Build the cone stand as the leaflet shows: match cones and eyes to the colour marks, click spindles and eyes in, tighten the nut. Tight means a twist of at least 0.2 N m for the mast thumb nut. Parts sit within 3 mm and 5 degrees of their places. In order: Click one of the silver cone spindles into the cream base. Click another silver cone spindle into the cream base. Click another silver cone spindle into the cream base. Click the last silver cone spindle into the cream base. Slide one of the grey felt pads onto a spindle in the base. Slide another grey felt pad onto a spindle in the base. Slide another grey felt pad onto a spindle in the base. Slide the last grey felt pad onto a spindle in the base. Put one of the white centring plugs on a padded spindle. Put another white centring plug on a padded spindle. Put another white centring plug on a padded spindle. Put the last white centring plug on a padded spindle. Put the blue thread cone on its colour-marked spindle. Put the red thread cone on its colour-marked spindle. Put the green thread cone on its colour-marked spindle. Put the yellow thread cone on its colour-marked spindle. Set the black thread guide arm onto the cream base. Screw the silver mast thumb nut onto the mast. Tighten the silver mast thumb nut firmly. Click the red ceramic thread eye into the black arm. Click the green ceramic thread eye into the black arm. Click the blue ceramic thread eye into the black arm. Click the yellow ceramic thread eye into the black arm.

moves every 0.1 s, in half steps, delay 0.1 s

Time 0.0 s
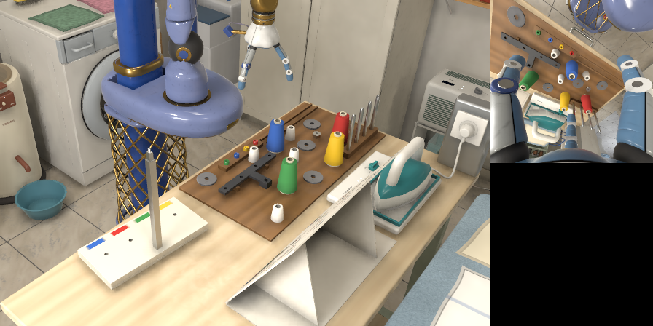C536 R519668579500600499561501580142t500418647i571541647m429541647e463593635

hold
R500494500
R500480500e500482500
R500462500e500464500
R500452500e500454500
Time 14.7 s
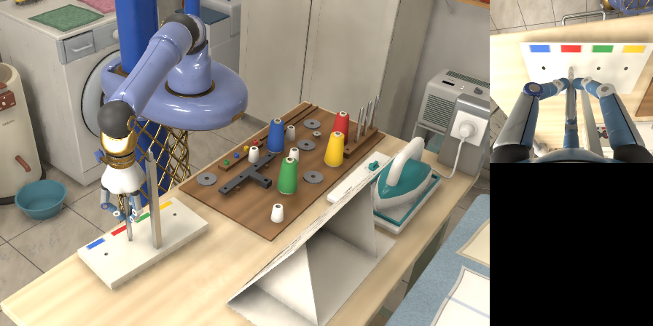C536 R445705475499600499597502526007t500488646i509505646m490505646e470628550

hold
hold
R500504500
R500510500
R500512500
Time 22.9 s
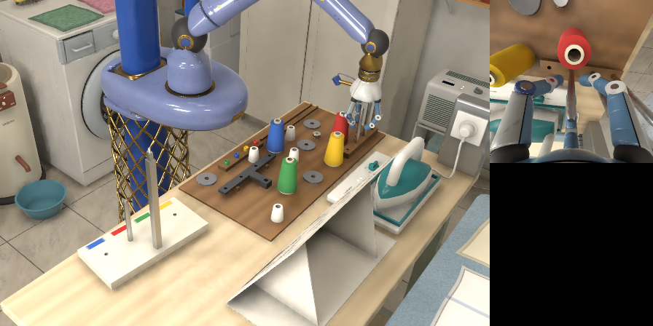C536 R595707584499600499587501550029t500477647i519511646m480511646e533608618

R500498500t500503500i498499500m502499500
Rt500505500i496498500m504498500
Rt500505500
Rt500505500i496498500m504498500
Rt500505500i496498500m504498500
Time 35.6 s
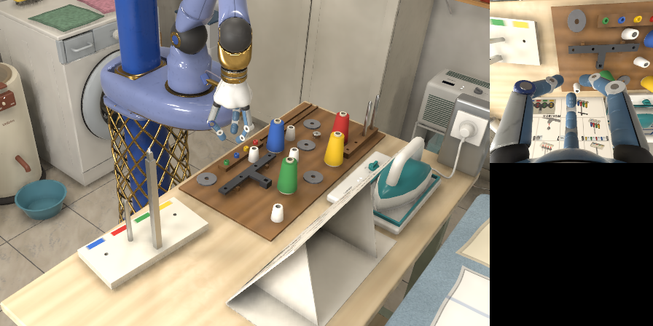C536 R504678521499600498594502534029t500477646i520511646m480511647e494588596

R596504572500494500500
R595502570500494500500e517496539
R593502569
R592504566503496499500
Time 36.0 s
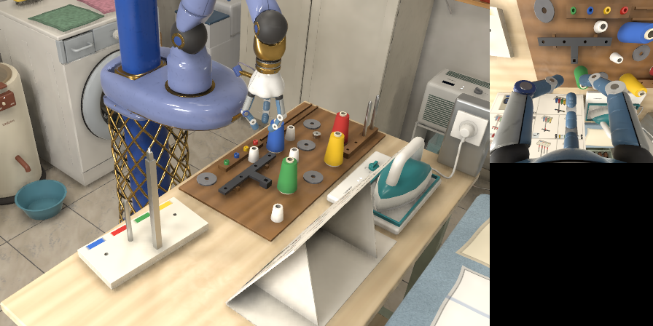C536 R524679536499600498593502538029t500477646i520511646m480511647e496585605

R589504568503494499500
R589504569
R592504573501496498500
R592504571501494498500
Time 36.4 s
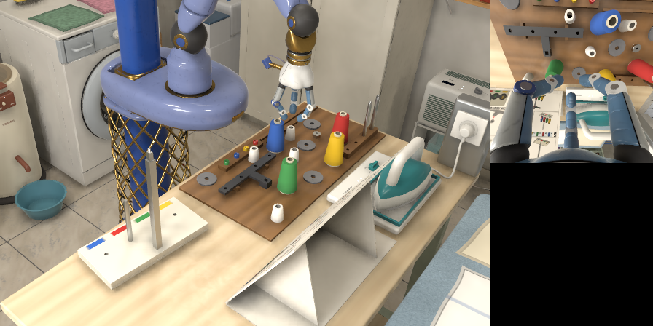C536 R543680551499600499591502540029t500477646i520511646m480511647e501586610

R594502567500494500500
R592502566500496500500
R593504569501496498500e544518524
R593504569501494498500
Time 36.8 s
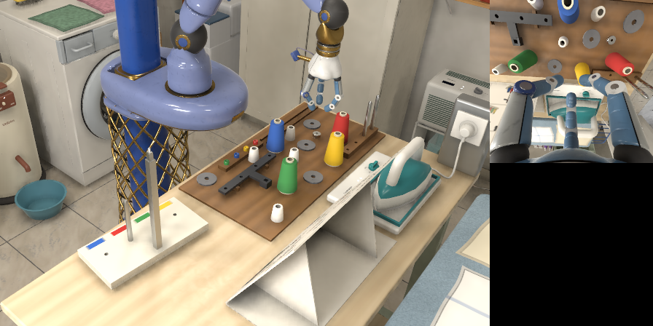C536 R563680565498600499590502543029t500477646i520511646m480511647e507588614

R591504568501494498500
R590504566501496498500
R590504566501496498500
R590504566501494498500
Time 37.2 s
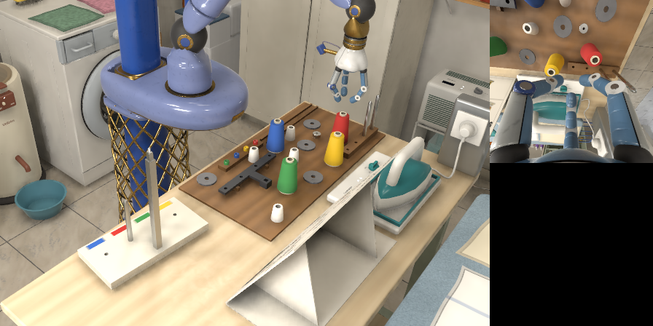C536 R582681579499600499588502547029t500477646i520511646m480511647e518594619

R589506563501494498500
R570522551
R548536536501498498500
R523526518
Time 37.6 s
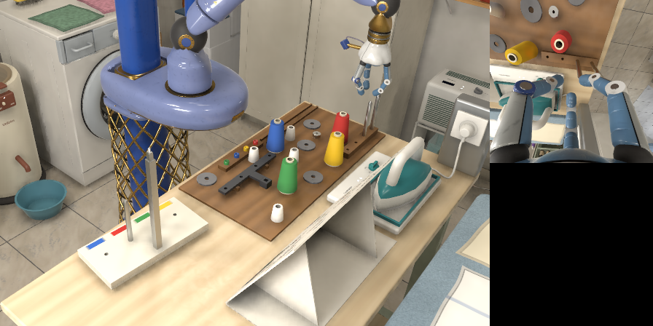C536 R600683592499600499587502550029t500477646i520511646m480511647e528602621

R507510505
R500500500
hold
R500502500
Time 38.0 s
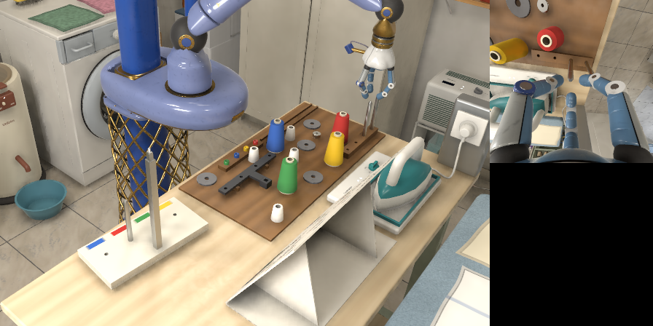C536 R603687594499600499587501550029t500477646i520511646m480511647e531605622

R499518497
R500536496
R501554496e516518504
R501562496
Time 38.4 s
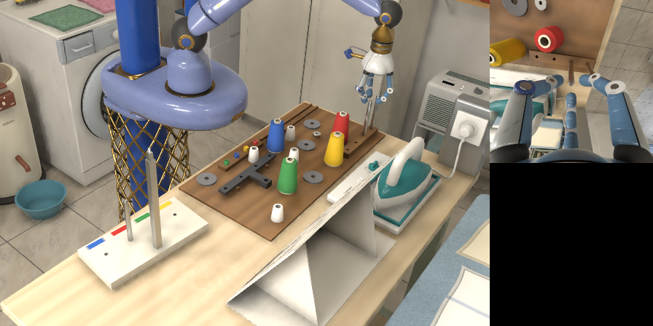C536 R603692594499600499587501550029t500477646i520511646m480511647e531606621

R501564498
R500560500
R500546500
R498530499
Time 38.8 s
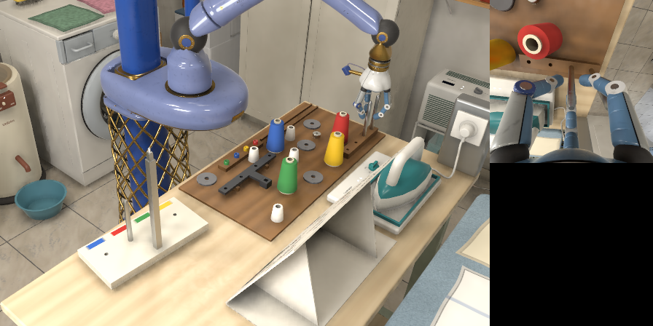C536 R603705594499600499587501550029t500477646i520511646m480511647e535610622

hold
R498504499
R500500500
Rt500504500i496498500m504498500
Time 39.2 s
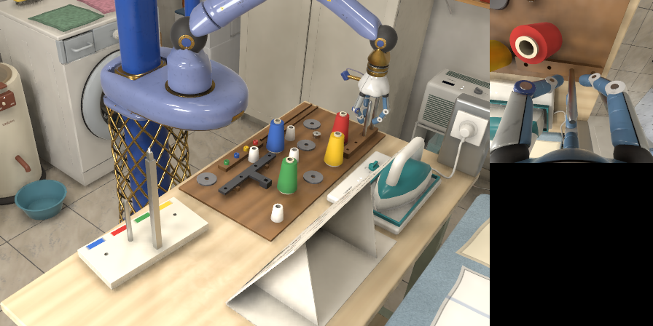C536 R603708594499600499587501550029t500477646i520511646m480511647e536612621

hold
Rt500504500i496498500m505498500
Rt500504500i496497500m505497500
Rt500504500i496497500m504497500
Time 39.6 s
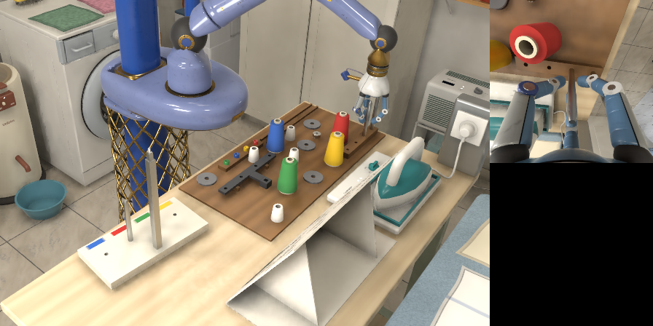C536 R603708594499600499587501550021t500482646i516509647m484509647e536612621

Rt500504500i496497500m505497500
Rt500504500i496498500m505497500
Rt500504500i495498500m505497500
Rt500504500i495498500m505497500
